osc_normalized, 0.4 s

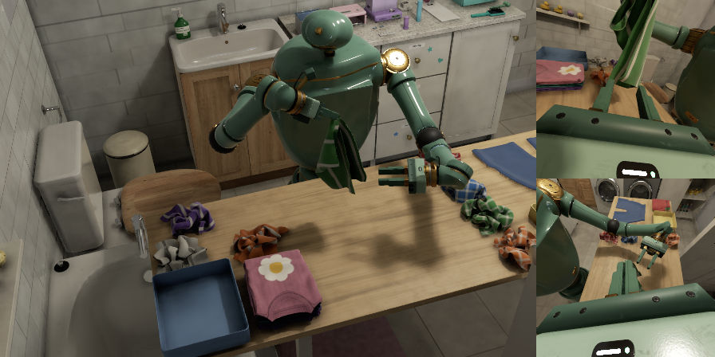R 493 -129 421, -10 82 -56, 95 25 21, 2. L 558 3 217, -40 -91 -9, -91 40 0, 40. Base. Camera 1736 -585 1243, -77 16 -62, 26 96 -7

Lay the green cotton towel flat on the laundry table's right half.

[0.000, 0.000, 0.000, 0.000, 0.000, 0.000, 1.00, -0.061, -0.194, -0.019, -0.006, -0.010, -0.002, 0.27, 0.000, 0.000, 0.000]
